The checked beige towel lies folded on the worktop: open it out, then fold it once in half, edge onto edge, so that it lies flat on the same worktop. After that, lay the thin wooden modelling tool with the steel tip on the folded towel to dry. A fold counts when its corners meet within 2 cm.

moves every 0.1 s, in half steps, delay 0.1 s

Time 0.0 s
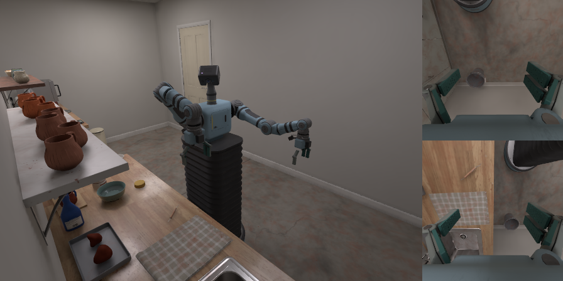C523 R479621480500600500575500566120e442551526 L627663547500600500575500567120e589624590

hold
R500494500 L500494500
R500482500e500482500 L500482500e500482500
R500464500e500464500 L500464500e500464500
R499448502e500450500 L500448500e500450500
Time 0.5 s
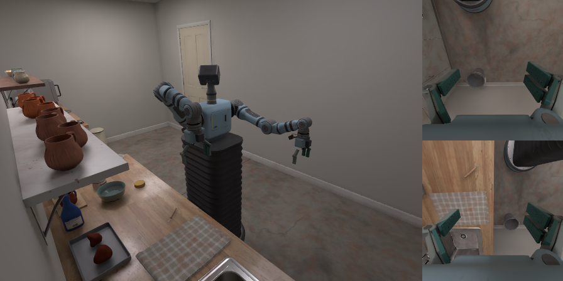C523 R479619480500600500575500566120e442550526 L627661547500600500575500567120e589623590

R499444502e501450503 L499444502e500450500
R499452502e502454501 L499452502e500456500
R500456500e500456500 L500456500e500456500
R500458500e500456500 L500458500e500456500
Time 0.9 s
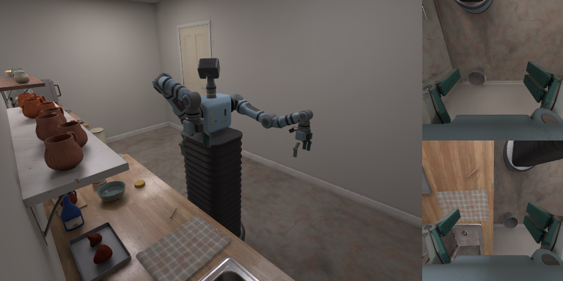C523 R479608481500600500575500566120e442540526 L627650547500600500575500567120e589613590

R500460500e500456500 L500460500e500458500
R500470500e498460495 L500470500e499464502
R500484500e498474495 L500484500e499478502
hold
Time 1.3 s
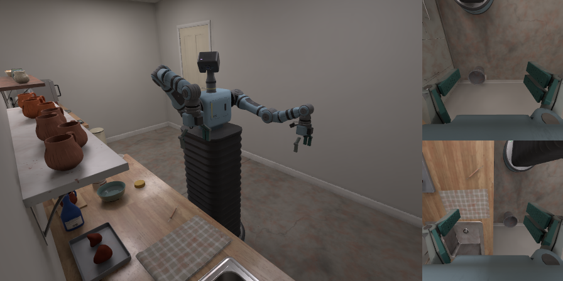C523 R479601480500600500575500566120e442532526 L627643547500600500575500567120e589605590

hold
hold
hold
hold
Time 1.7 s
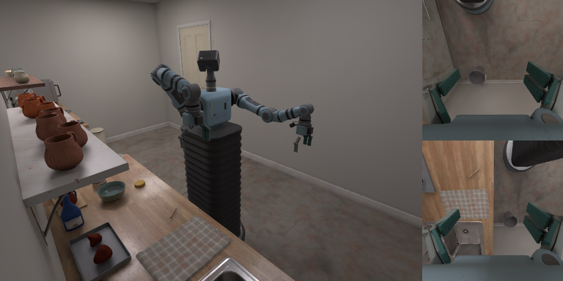C523 R479601480500600500575500566120e442530526 L627643547500600500575500567120e589604590

R496500500500502500500 L499498502
R483506495500506500500
R463518484500512500500
R443532475499518502500
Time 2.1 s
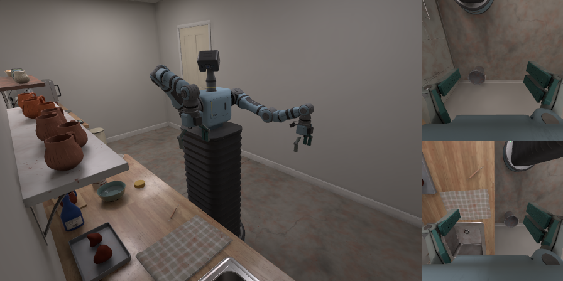C523 R477602480500600500576500564120e440531525 L627643547500600500575500567120e589604590

R427548468497524501500
R415564465497530503500
R409582464498538504500
R411600469498542505500
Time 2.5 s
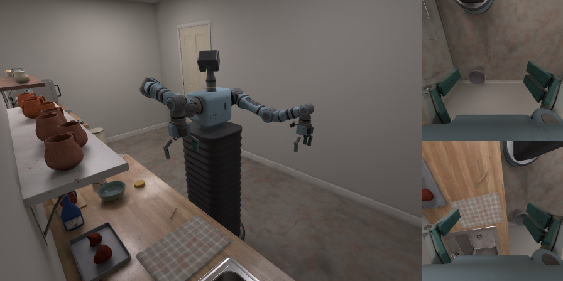C523 R462613473501600499587500549120e427544521 L627643547500600500575500567120e589604590

R418616477498544505500
R431630487499546508500
R445638495500548509500
R463638505500546511500e486642507
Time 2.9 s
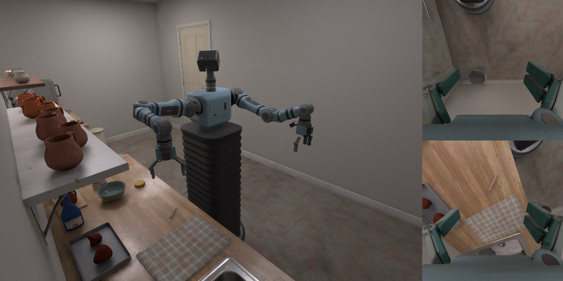C523 R446637469499600500598501520120e414571518 L627643547500600500575500567120e589604590

R481630513499542508500e493646510
R498622519499538508500
R505602522499534508500
R513582521499526506500
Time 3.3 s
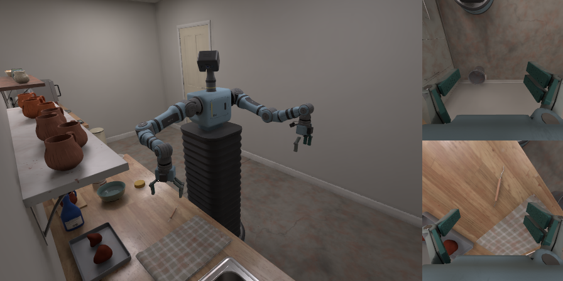C523 R443663471494600502599506491120e413598520 L627643547500600500575500567120e589604590

R514560517500520504500
R510534511501512503500
R504516506499506502500
R501504503
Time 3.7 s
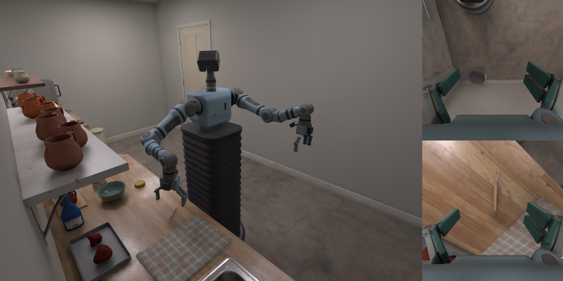C523 R445674474492600503597508479120e417613522 L627643547500600500575500567120e589604590

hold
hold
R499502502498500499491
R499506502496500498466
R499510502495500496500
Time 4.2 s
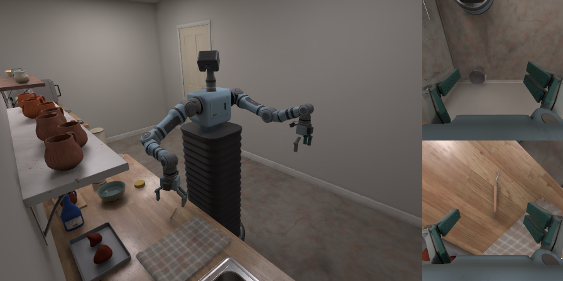C523 R445674474492600502597508478119e417613523 L627643547500600500575500567120e589604590

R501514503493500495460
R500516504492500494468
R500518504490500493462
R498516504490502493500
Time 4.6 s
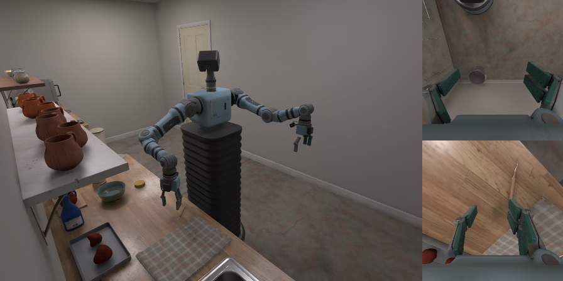C523 R445677475495600498597505478059e413610524 L627643547500600500575500567120e589604590

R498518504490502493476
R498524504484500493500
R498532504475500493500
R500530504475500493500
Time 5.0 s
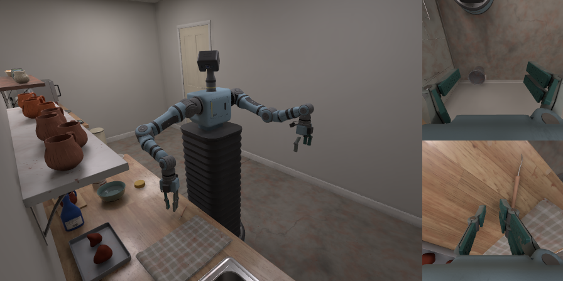C523 R445682475499599489597499477028e410603525 L627643547500600500575500567120e589604590

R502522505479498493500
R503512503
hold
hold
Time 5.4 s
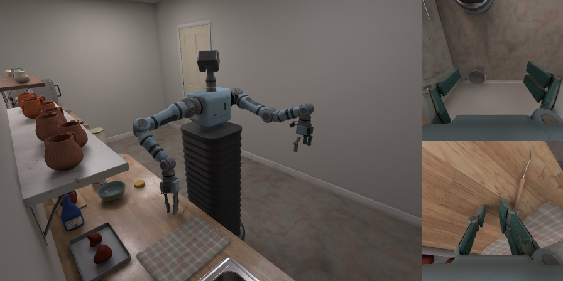C523 R445687476503597474597492479028e408595524 L627643547500600500575500567120e589604590

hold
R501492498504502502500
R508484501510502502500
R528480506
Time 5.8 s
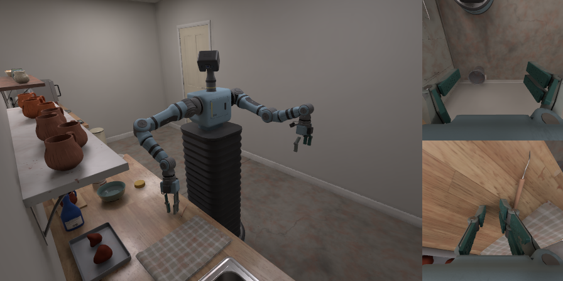C523 R445686476503597475597492478028e408596524 L627643547500600500575500567120e589604590

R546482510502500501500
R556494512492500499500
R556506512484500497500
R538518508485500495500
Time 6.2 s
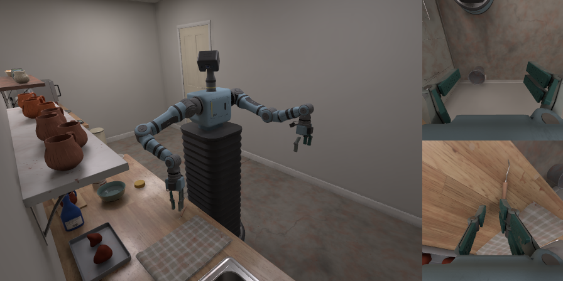C523 R453683478502597477597493478028e409606527 L627643547500600500575500567120e589604590

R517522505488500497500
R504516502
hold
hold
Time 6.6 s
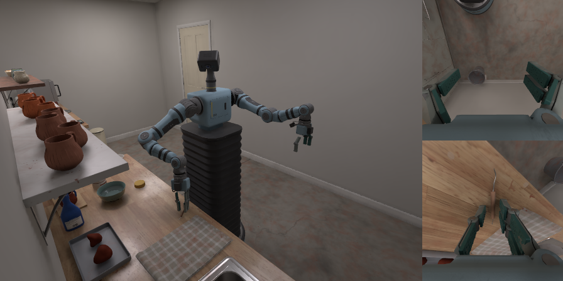C523 R458687479503595469597489478028e410616532 L627643547500600500575500567120e589604590

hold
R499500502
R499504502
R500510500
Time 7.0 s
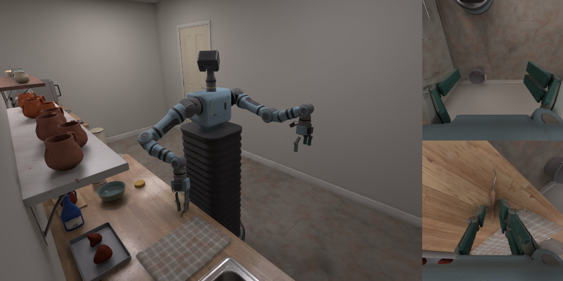C523 R458687479504595469597489478028e410616532 L627643547500600500575500567120e589604590

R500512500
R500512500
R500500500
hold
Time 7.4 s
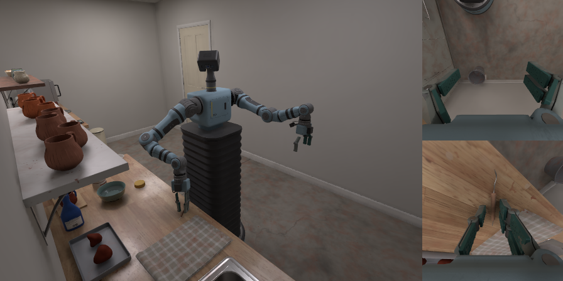C523 R458688479503595469597490478028e411618533 L627643548500600500575500567120e589604590

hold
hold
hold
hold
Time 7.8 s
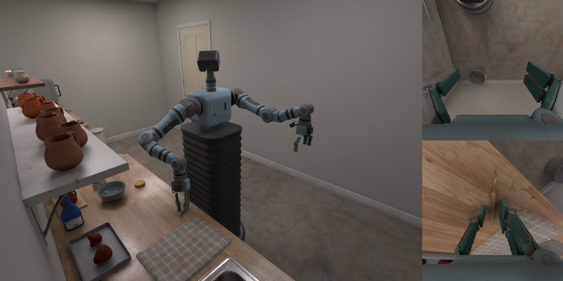C523 R458688479503595469597490478028e410617533 L627643547500600500575500567120e589604590

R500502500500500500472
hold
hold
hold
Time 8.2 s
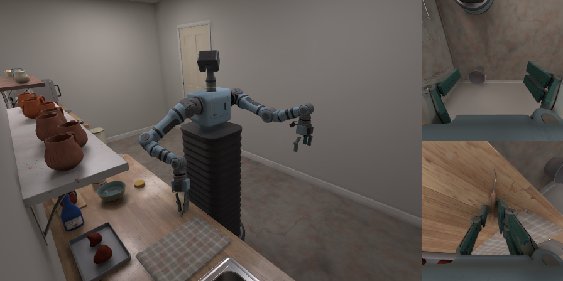C523 R458688479504595469597489478013e411618533 L627643547500600500575500567120e589604590

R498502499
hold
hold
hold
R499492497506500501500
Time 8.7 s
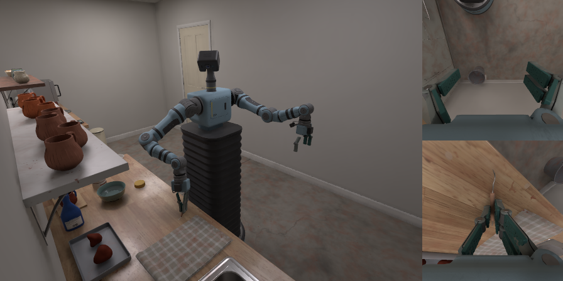C523 R458688479504595469597489478008e411618533 L627643547500600500575500567120e589604590

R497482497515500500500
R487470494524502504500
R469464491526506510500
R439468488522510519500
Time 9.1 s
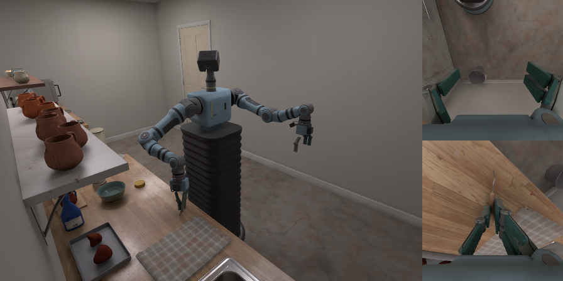C523 R456684478502598481597494476008e412615530 L627643547500600500575500567120e589604590

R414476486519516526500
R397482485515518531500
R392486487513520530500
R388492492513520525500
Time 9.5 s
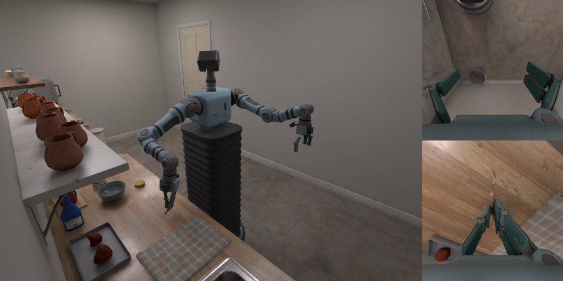C523 R439679475484599494593513466008e413610525 L627643547500600500575500567120e589604590

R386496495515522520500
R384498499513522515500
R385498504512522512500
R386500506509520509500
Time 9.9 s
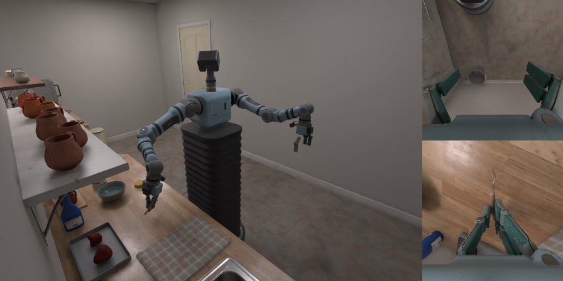C523 R416679474474596508585526455008e412606524 L627643547500600500575500567120e589604590

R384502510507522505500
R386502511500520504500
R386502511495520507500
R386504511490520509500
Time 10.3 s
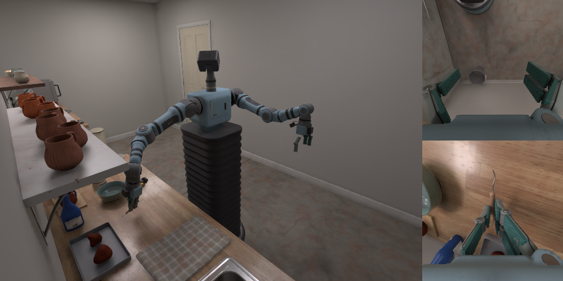C523 R393679476475596515577529444008e412604523 L627643547500600500575500567120e589604590

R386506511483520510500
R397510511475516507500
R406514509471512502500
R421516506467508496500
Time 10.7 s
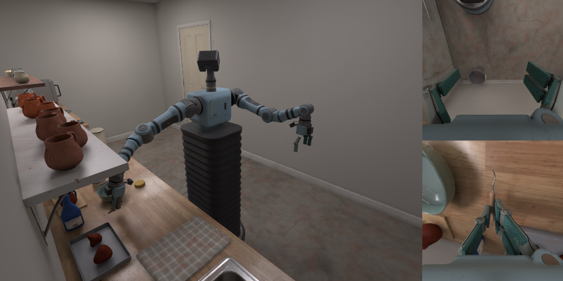C523 R372681478474596506568523431008e410603525 L627643547500600500575500567120e589604590

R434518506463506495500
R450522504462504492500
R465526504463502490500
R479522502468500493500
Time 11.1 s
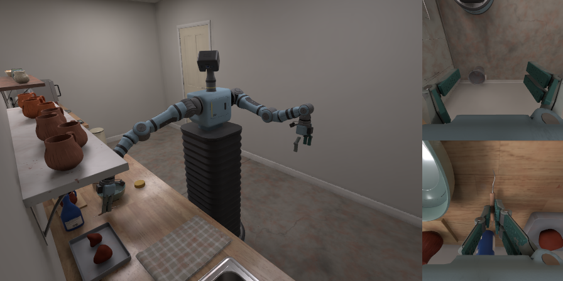C523 R360685479480597483566501425008e405602530 L627643547500600500575500567120e589604590

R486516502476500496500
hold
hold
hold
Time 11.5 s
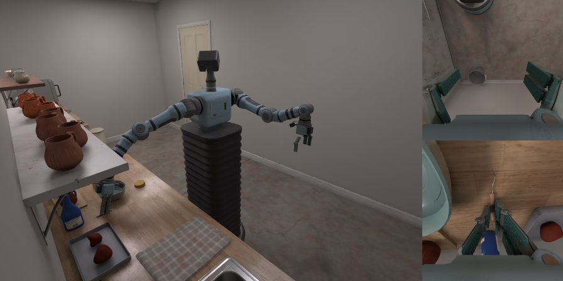C523 R358688479483594470566488426008e402603535 L627643547500600500575500567120e589604590

R498502499500500500515
hold
hold
R500502500
